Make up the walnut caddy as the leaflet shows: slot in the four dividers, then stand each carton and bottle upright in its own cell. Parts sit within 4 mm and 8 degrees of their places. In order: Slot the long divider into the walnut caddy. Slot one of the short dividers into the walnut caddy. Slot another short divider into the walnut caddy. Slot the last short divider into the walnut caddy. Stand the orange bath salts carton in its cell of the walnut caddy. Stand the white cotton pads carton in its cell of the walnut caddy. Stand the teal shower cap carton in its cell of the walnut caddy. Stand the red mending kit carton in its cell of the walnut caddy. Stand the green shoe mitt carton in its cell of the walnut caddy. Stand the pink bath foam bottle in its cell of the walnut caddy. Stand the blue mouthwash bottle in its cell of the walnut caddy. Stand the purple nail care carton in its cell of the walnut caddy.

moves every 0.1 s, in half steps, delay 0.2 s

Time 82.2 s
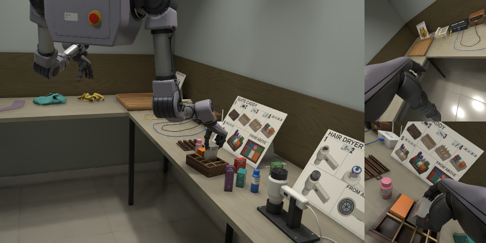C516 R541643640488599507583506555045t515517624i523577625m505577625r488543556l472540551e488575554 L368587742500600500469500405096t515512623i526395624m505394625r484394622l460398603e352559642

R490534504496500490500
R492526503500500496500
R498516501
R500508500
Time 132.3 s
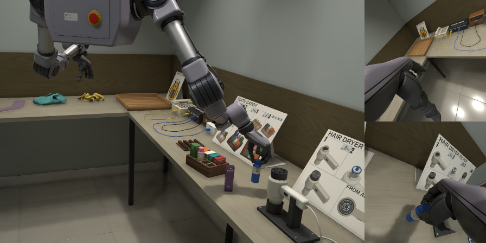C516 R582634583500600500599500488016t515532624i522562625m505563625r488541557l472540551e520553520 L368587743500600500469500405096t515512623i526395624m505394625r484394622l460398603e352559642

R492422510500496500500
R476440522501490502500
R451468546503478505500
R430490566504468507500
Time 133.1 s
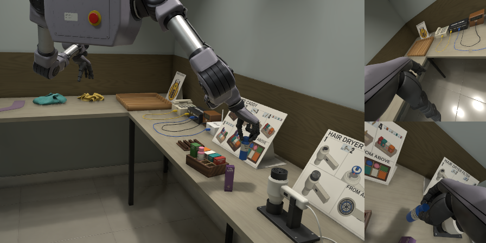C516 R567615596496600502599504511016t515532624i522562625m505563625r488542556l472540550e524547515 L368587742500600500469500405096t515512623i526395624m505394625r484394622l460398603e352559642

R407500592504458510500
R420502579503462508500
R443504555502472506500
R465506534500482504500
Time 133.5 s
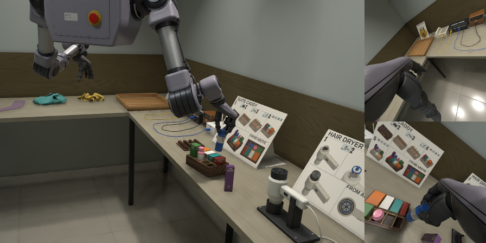C516 R545615617489599502590509542016t515532624i522562625m505563625r488542556l472540550e501566528 L368587742500600500469500405096t515512623i526395624m505394625r484394622l460398603e352559642

R485504514501492502500
R495502503
R499500498501500502500
Rt506534484r500501500
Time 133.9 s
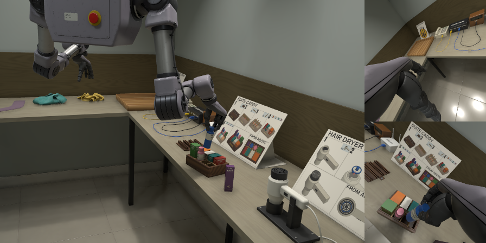C516 R536616626486599501583511555016t515532624i522562625m505563625r488542556l472540550e492571536 L368587742500600500469500405096t515512623i526395624m505394625r484394622l460398603e352559642

hold
hold
hold
R502500499
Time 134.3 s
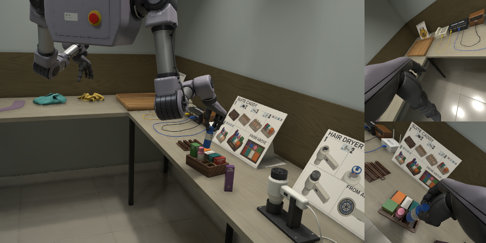C516 R536616626485599502582512555016t515532624i522562625m505563625r488543556l472540550e492571535 L368587742500600500469500405096t515512623i526395624m505394625r484394622l460398603e352559642

hold
hold
hold
R500528500
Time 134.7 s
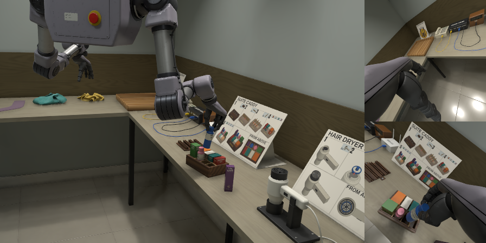C516 R536616625485599502582512555016t516532624i522562625m505562625r488543556l472540550e492571535 L368587742500600500469500405096t515512623i526395624m505394625r484394622l460398603e352559642

R503556501501498497500
R500568500
R500562500
R500548500t504533485
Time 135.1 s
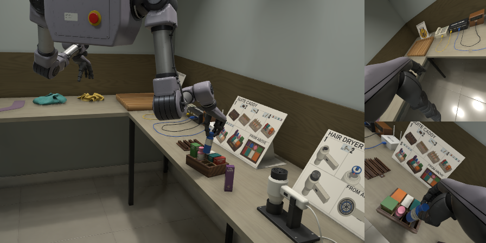C516 R537623625486599501582511556016t516532624i522562625m505562625r488543556l472540550e491571536 L368587742500600500469500405096t515512623i526395624m505394625r484394622l460398603e352559642

R501526502
R500514500
R502510499
R506508498
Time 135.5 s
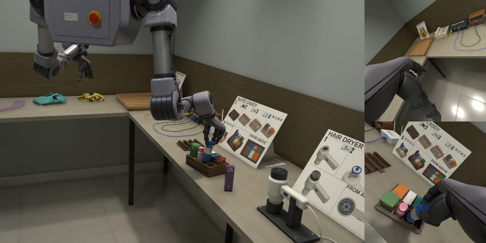C516 R537632626486599502582511556016t516532624i522562625m505562625r488543556l472540550e488572538 L368587742500600500469500405096t515512623i526395624m505394625r484394622l460398603e352559642

R509506499
R500510500497502492500
R489518502496502486500
R479526504495500482500
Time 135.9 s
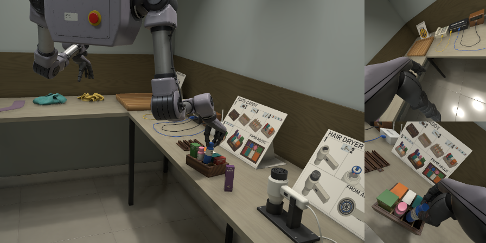C516 R538634625487599501582510556016t516532624i522562625m505562625r488543556l472540550e489572538 L368587742500600500469500405096t515512623i526395624m505394625r484394622l460398603e352559642

R479532504497500481500
R483532504499500487500
R492526503
R498516501t503533485m500479489
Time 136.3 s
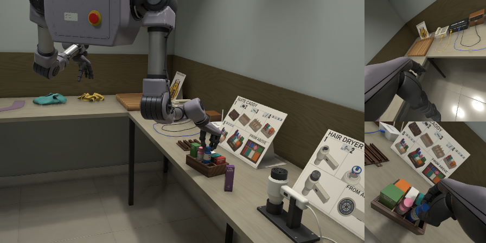C516 R534640626499600499583501555016t516532624i522562625m505562625r488543556l472540550e480573541 L368587742500600500469500405096t515512623i526395624m505394625r484394622l460398603e352559642

R500508500
hold
hold
Rt501518494i499491497m500489495
Rt501500500i500499500m500499500
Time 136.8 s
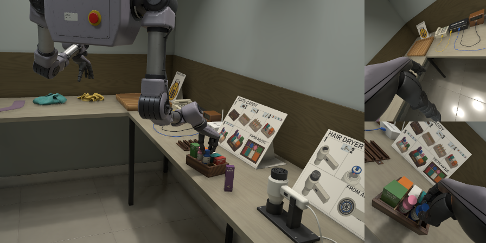C516 R534643626501600499583500555016t515532624i522562625m505562625r488543556l472540550e478574543 L368587742500600500469500405096t515512623i526395624m505394625r484394622l460398603e352559642

R500500500t500499500i500501500m500501500
hold
Rt500501500i500501500m500501500
Rt500500499i500501500m500501500
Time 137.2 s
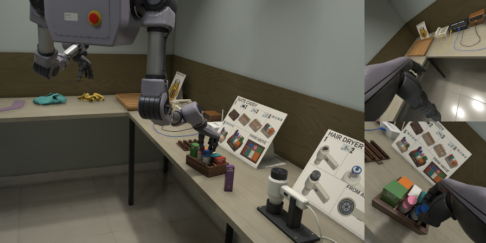C516 R534643626500600499583500555020t516529625i522563625m505563626r488543556l472540550e478574543 L368587742500600500469500405096t515512623i526395624m505394625r484394622l460398603e352559642

Rt500496500i501505500m500505500
Rt500492499i501510499m500509499r500498504l500499504
Rt500489500i501511500m500511499r500499505
Rt500490500i501511500m500511500r500499505l500499504
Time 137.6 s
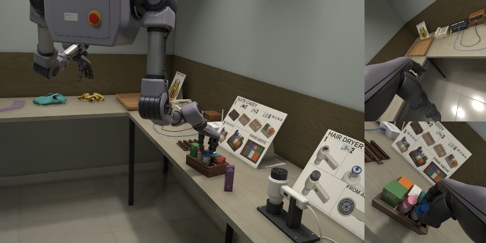C516 R534643626500600499583500555025t516527624i522567625m505567626r488543556l472540550e478574543 L368587742500600500469500405096t515512623i526395624m505394625r484394622l460398603e352559642

Rt499490500i501510500m500510500r500499505l500499504
Ri501507500r500499505l500499504
Ri500503500m500503500r500499504l500499504
Rr500499502
